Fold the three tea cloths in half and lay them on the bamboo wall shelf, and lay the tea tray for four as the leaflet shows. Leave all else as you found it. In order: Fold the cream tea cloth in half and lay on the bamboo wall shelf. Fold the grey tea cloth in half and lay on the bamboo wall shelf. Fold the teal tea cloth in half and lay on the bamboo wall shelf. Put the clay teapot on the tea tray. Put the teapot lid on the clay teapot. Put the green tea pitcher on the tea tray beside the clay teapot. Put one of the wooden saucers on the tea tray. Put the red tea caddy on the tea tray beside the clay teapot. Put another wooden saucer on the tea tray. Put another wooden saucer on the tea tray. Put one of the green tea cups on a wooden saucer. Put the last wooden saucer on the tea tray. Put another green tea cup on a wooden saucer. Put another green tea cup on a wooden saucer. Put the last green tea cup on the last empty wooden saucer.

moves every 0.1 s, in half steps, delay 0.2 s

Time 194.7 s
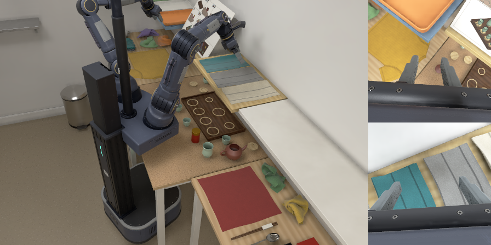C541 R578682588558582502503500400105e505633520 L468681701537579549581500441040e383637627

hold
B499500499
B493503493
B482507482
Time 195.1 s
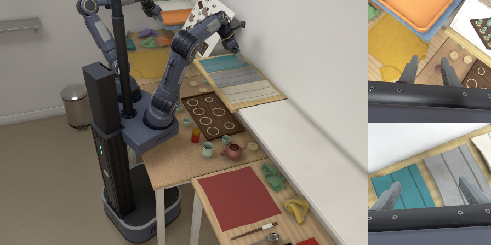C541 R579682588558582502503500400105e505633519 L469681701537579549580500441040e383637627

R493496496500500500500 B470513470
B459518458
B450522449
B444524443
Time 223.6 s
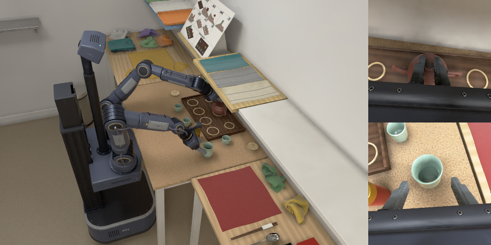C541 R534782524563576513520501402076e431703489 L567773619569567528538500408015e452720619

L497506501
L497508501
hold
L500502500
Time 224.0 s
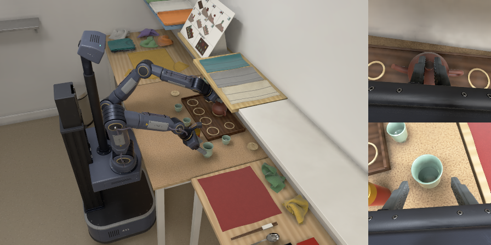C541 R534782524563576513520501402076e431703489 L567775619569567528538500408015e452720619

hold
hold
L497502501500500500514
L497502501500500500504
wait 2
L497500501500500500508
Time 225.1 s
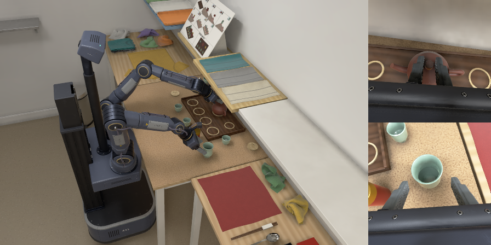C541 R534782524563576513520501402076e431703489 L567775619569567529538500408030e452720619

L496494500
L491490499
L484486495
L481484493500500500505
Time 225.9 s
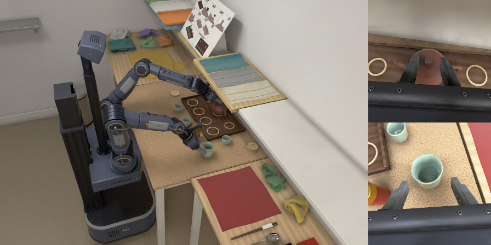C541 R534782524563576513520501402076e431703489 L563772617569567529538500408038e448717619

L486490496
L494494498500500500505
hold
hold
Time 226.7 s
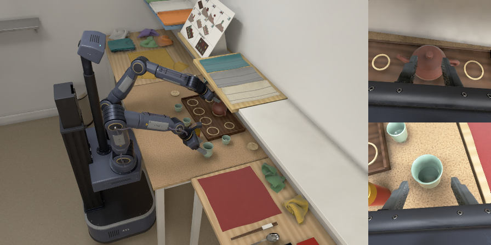C541 R534782524563576513520501402076e431703489 L560769616569567529538500408043e445715619

L497498501500500500507
hold
R502502501 L492496502500500500504
R503508502 L481496504
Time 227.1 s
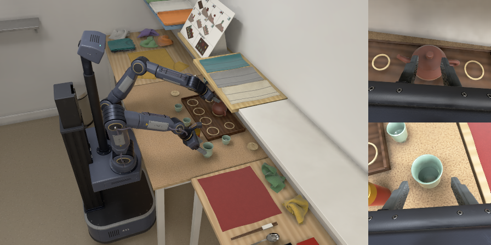C541 R534782524563576513520501402076e431703489 L560769616569567529538501408040e445715619

R508514503 L469494511499500502508
R510516504 L462494516498498503500
R514520504 L454494520497498505504
R516522505 L448496522497500505500
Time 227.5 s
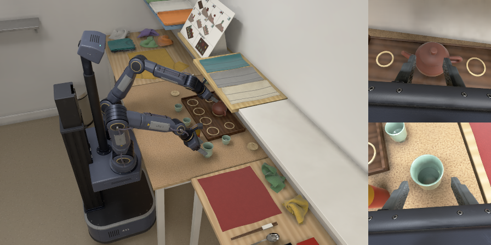C541 R536785524563577513520501402076e435703490 L555768618568568529538500408048e441712621

R516522505 L445498527496500507504
R514518504498500499500 L445500527496498507500
R512518503 L447500528497498508504
R513518506 L446498529497498508500
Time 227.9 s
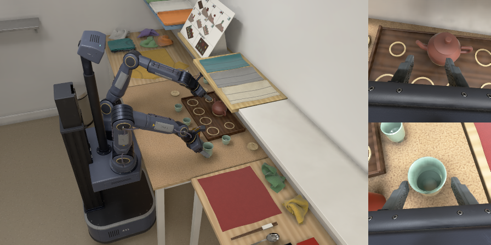C541 R540790525563577513520500402076e441704491 L544768623565571527539499408056e432708626

R513518506500500500503 L448500533497498508500
R514516504 L449502536496498507500
R513512501 L448504538496498507505
R509510501 L443504544496498510500
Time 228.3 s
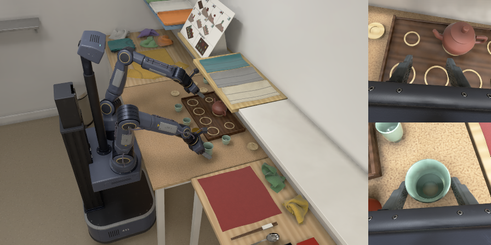C541 R543794526563577513520500402076e447705492 L534769629561575526540500408060e424705630

R503504502500500500496 L442506546495498511500
L440510550495498511500
L440514554496498510504
R498500499 L440516554495498511500
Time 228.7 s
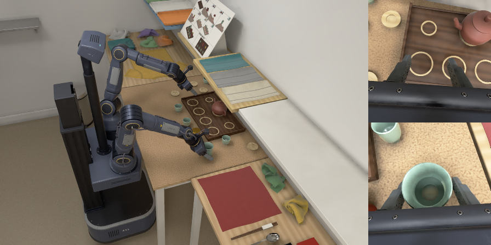C541 R544795527563577513520500402079e449705492 L522770639555580524541499409065e414704636

L441518555495498511500
R498498499500500500495 L445520553495498511500
L450520553495498511505
R497498501500500500495 L456520550495498511500
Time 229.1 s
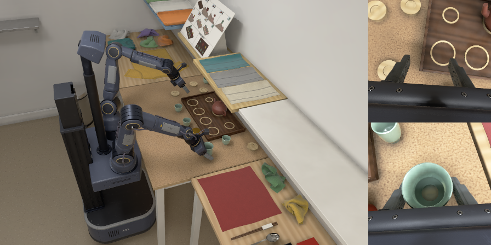C541 R544795527563577513520500402069e449705492 L508775652548585522543499410074e406703640

L461520546495498511500
R498500499500500500495 L467520541495496511500
L472522537496498510500
R500498500500500500495 L477524533496498510500
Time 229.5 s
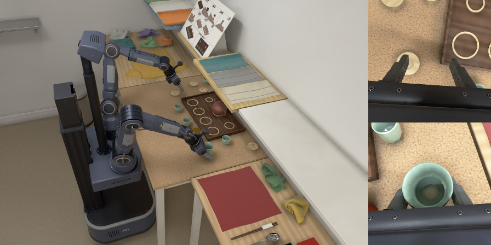C541 R544795527563577513520500402059e449705492 L501779660541589520544499410074e403704641

L479530529495498511505
R498498499500500500495 L480534528494498510500
R498498499 L483534523495498508500
L487530517497498508500
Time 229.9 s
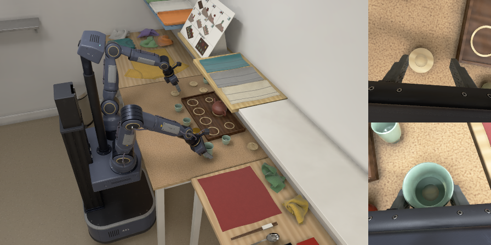C541 R545795527563577513520500402057e449705492 L497785666534592517545499411075e404705643

L494520510500498504497
L497508505499500502500
hold
hold
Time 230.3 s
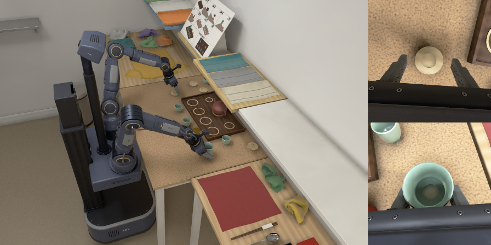C541 R545795526563577513520500402057e449705492 L495790669531594516546500411076e407705644

L498498499
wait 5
L499498497
hold
L498500499
hold
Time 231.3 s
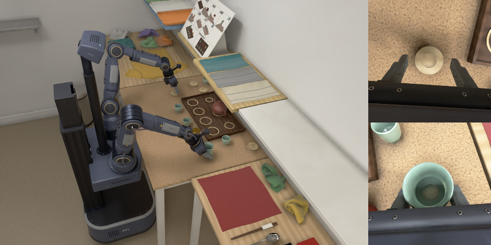C541 R545795526563577513520500402057e449705492 L496790669531594515546499411076e407705644

R497496501
R496484502
R496472502
R498460503
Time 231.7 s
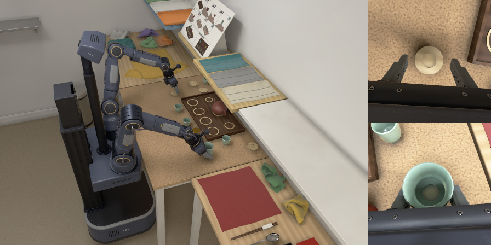C541 R544794527563577513520500402057e449705492 L496790669531594515546499411076e407705644

R498454503
R496452507500498500500
R497450508
R498456511501498498500
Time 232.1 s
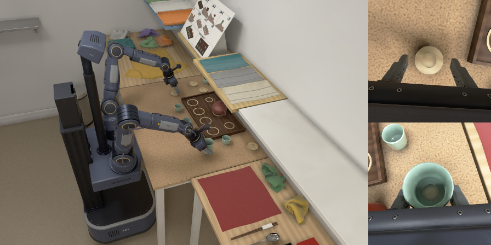C541 R544786528563577513520500402057e444704491 L496790669531594515546499411076e407705644

R499460513501498498500
R496466521500496500500
R492468531500496500500
R487470544500496500500
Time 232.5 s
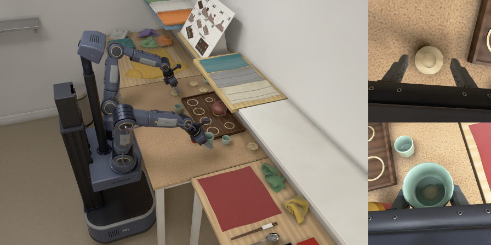C541 R544778531563577514522500402057e441704491 L496790669531594515546499411076e407705644

R483472556500494500500
R481476566500494500500
R481480575500492500500
R481486578500492500500
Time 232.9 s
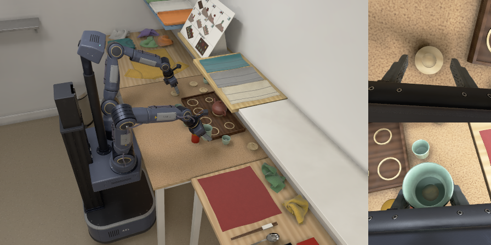C541 R541772542562577517526500403057e442704491 L496790669531594515546499411076e407705644

R483490579500492500500
R488494575501494498500
R489498576501494498500
R490502579500494500500
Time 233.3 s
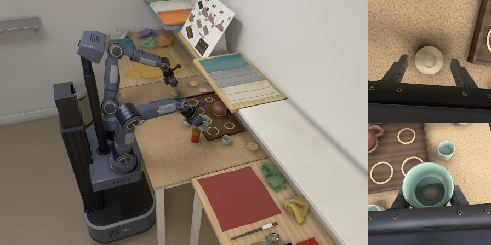C541 R537770558561577520531500405057e447704494 L496790669531594515546499411076e407705644

R491504582500492500500
R493504586500492500500e554510534
R496506588500494500500
R497506591501494498500
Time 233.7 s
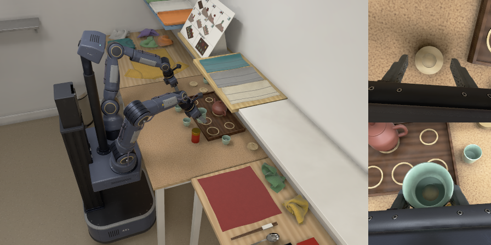C541 R536771576560577522536500407057e457705501 L495790669531594515546499411076e407705644

R498504593501492498500
R500506590500494500500
R502508587500494500500
R504508583501494498500
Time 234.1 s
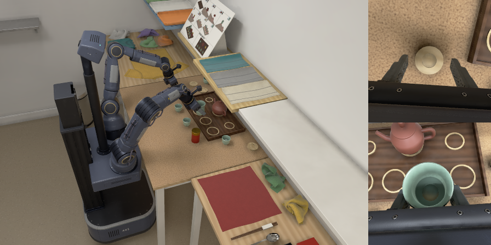C541 R536773595559577525539500408057e467708512 L495790669531594515546499411076e407705644

R506506580501492498500
R506510580501492498500
R509512579500492500500
R514512582500494500500
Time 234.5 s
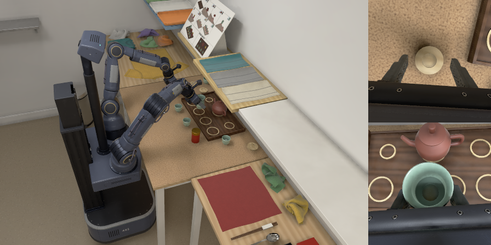C541 R537775614558577528544499410057e474712525 L495790669531594515546499411076e407705644

R520512588503494499500
R522514588501492498500e533548571
R525514580501492498500
R526518571501494498500
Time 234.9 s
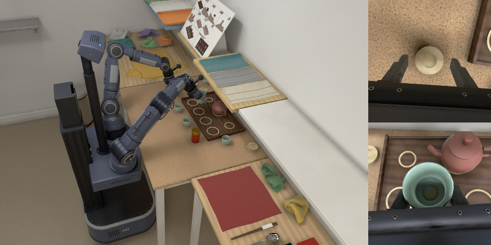C541 R542779633556577531549499413057e481721540 L495790669531594515546499411076e407705644

R526518564501494498500
R525516549
R524512537503498499500
R522512526
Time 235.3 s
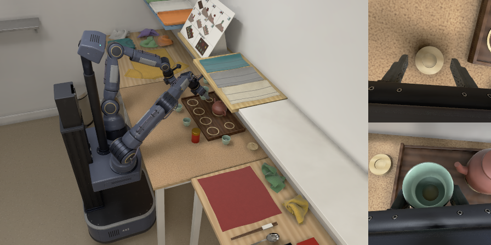C541 R546782645555577532552499414057e485731553 L495790669531594515546499411076e406705644

R520514517500498500500
R520516513
R520516513
R519516512
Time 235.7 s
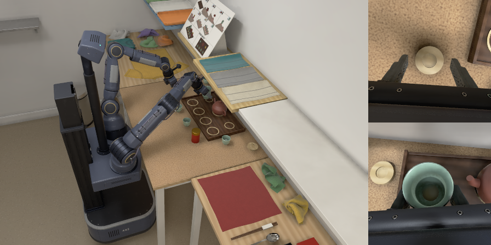C541 R551786650555577533553499415057e486737559 L495790669531594515546499411076e406705644

R514516509
R511512505
R510510504
hold
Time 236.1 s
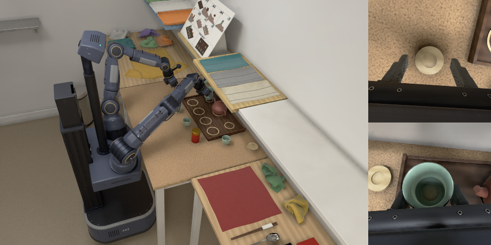C541 R555790652555577533553500415057e487742562 L495790669531594515546499411076e406705644

hold
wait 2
R499498497
R502500497
R502502497
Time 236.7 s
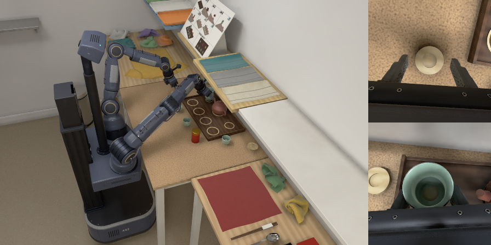C541 R555790653555577533553499415057e488743563 L495790669531594515546499411076e406705644

R502502497
R502502497
R502502497
hold
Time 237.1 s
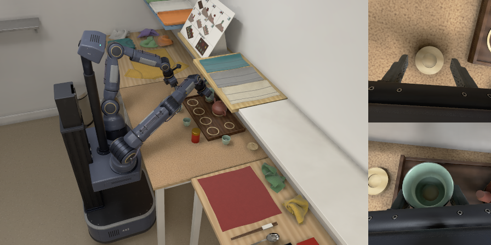C541 R556791652555577533553499415057e488743563 L495790669531594515546499411076e406705644

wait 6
R497498498
hold
R497500498
hold
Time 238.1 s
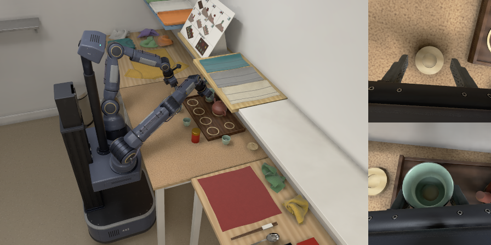C541 R556792652555577533553500415057e488743563 L495790669531594515546499411076e406705644

R499502497
R499502497
hold
hold
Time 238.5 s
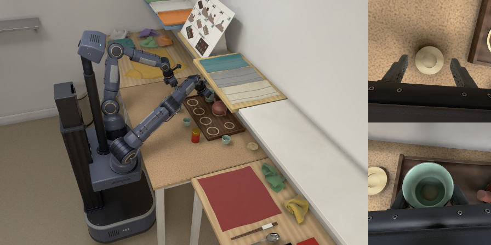C541 R556792652555577533553500415057e488743563 L495790669531594515546499411076e406705644

hold
hold
R497500498
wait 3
R499502497500500500514
R499502497500500500504
R499502497500500500514
hold
hold
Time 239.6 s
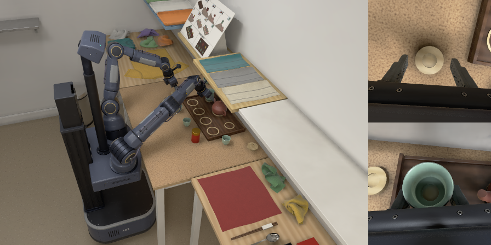C541 R556793652555577533553500415061e488743563 L495790669531594515546499411076e406705644

hold
hold
hold
R497494498
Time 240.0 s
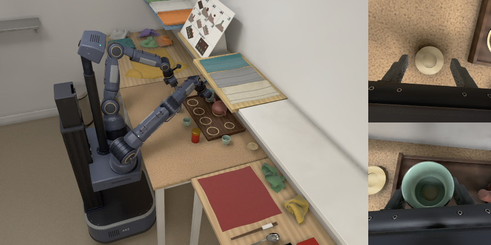C541 R556793652555577533552500415071e488743563 L495790669531594515546499411076e406705644

R493490496
R490484494
R486478489
R483472487
R478466486
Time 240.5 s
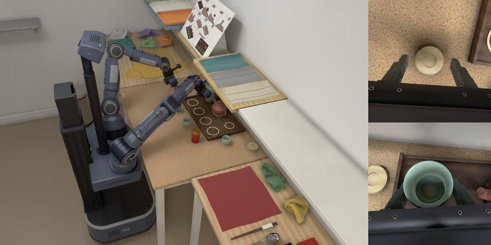C541 R555791652555577533553499415071e487741561 L495790669531594515546499411076e406705644

R476464485500500500504
R476464485
R478468486
R477468488500500500497
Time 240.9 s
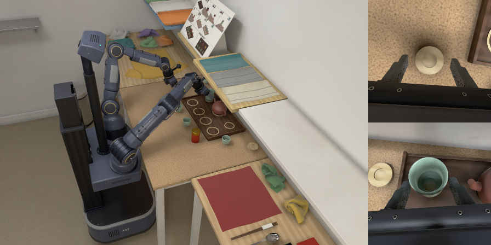C541 R550784649555577533552499415071e485735557 L495790669531594515546499411076e406705644

R485476490e500490488
R492488495
hold
hold
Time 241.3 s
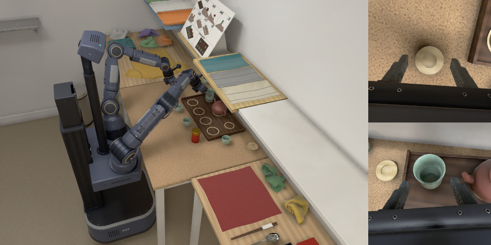C541 R547779647555576533552499415072e485732555 L495790669531594515546499411076e407705644

hold
hold
hold
R486492481500502500500
R471486463
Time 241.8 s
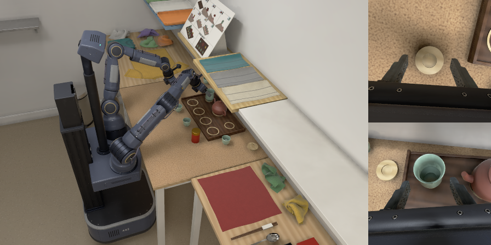C541 R547779647555577533552499415072e485732555 L495790669531594515546499411076e407705644

R458478447500504500500
R453478439500506500500
R450476433500506500500
R452476427500506500503
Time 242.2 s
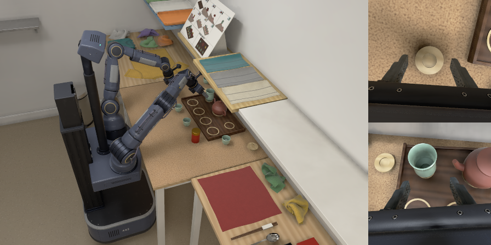C541 R539776638556576532550499413072e481722545 L495790669531594515546499411076e407705644

R454478423500506500500
R460484425500506500500
R468490427499504502500
R472494428499504502495
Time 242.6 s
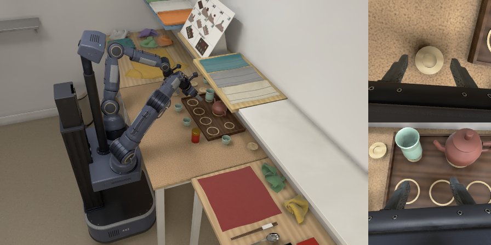C541 R530771622558576530546500411075e473712531 L495790669531594515546499411076e407705644

R473494426499506502500
R478496427500506500500
R480498423500506500505
R481498422
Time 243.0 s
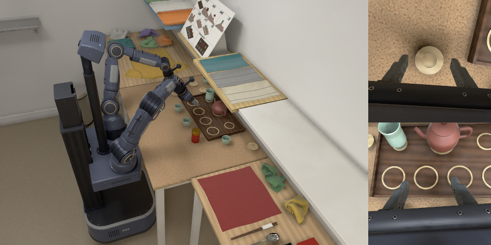C541 R525771607559576528543500410070e466707519 L495790669531594515546499411076e407705644

R483498423499504502500
R482500420500506500500
R483500423500506500500
R485498427500504500503
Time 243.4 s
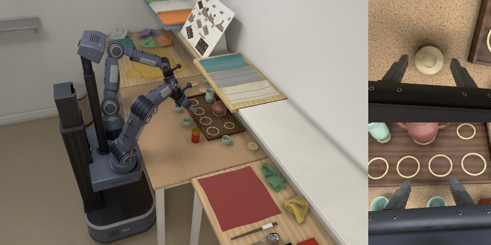C541 R521771591560576526540500408070e457704506 L495790669531594515546499411076e407705644

R487496428499504502500
R489496431499506502500
R492498434
R495500437500504500503
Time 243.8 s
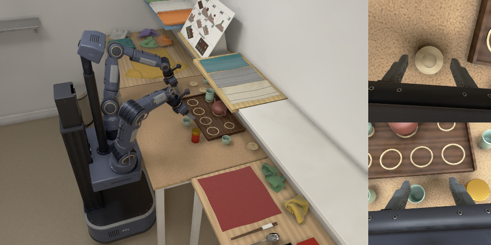C541 R519770574560576523536500407070e447703496 L495790669531594515546499411076e407705644

R496506438500506500503
R498516444500506500496
R498528447500506500500
R500538448500506500500
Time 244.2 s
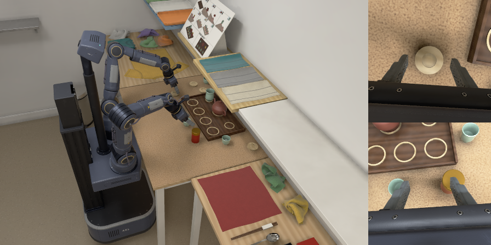C541 R518772563561576522534500406073e438703490 L495790669531594515546499411076e407705644

R501538458500504500506
R502532468500504500500
R500520481
hold
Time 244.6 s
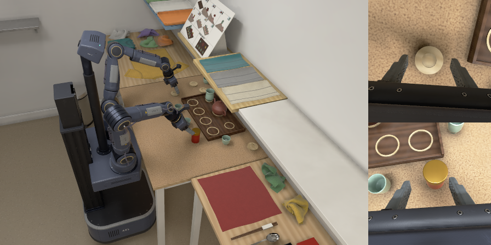C541 R519780554562576520530500405069e435704489 L496790669531594515546499411076e407705644

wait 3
R498498499
hold
hold
R503506499 L500502500
R507514500 L502506501
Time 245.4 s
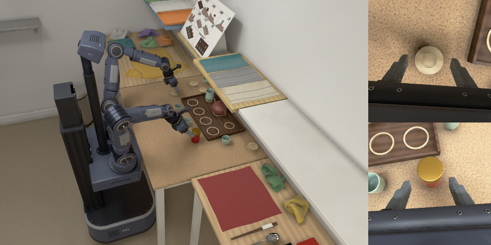C541 R519780553562576519530500405069e435704489 L496790669531594515546499411076e407705644

R512522500 L502510501
R513524501 L503510499500500500503
R513526501 L503512499
R514526500 L503512502
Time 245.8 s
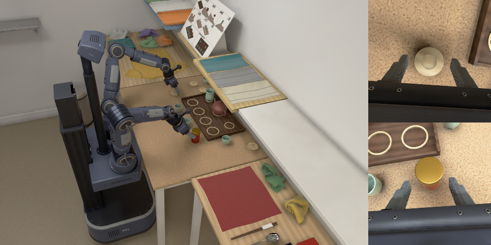C541 R521785554562576519530500405069e439703491 L496792669531594515546499411076e408705644

R514524500499500502500 L502512501
R513522501499500502503 L500510500501500498496
R514520504 L498508499
R514518504 L498508499
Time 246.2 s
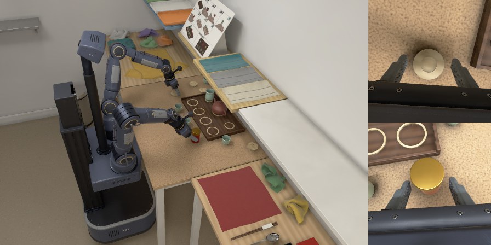C541 R525790554561577519530500405069e445704493 L497795669531594515546500411079e410706645

R512516503499500497495 L498508499500500500506
R511516502 L498506499
R510512504500500500500 L497504501
R509506501
